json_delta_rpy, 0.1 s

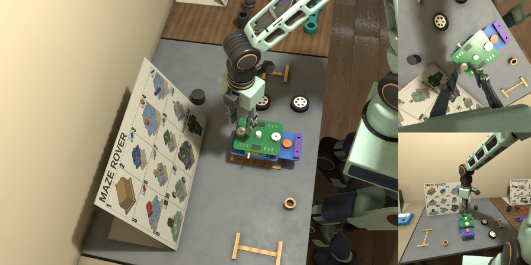R 386 167 150, 0 0 -100, -97 26 0, 44. Base. Camera 148 757 1140, 28 -44 -85, -90 -42 -8

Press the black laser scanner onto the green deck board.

{}
